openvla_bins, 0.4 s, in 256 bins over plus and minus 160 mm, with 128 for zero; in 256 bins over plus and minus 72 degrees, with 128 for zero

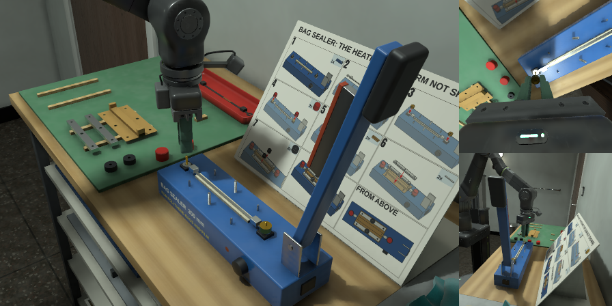R -78 -20 862, -1 83 56, 20 55 -81, 17. Base. Camera 571, 1 -83 -55

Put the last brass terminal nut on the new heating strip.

128 132 130 128 128 128 1 128 128 128
